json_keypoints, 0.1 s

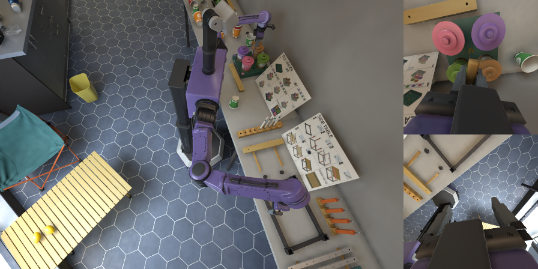R 411 -572 432, 0 0 -100, 0 -100 0, 94. L 345 602 231, 0 0 -100, -8 100 0, 24. Base. Camera 131 -691 1264, -7 40 -91, 99 17 0
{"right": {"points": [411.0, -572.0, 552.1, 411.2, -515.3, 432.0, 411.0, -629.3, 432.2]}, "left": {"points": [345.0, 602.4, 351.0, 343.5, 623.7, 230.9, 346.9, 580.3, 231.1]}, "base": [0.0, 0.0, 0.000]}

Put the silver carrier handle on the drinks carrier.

{"right": {"points": [411.9, -572.1, 551.9, 412.0, -515.4, 431.8, 411.8, -629.4, 432.1]}, "left": {"points": [344.9, 601.0, 349.0, 351.3, 616.3, 229.0, 340.4, 585.8, 228.9]}, "base": [0.1, 0.0, 0.000]}
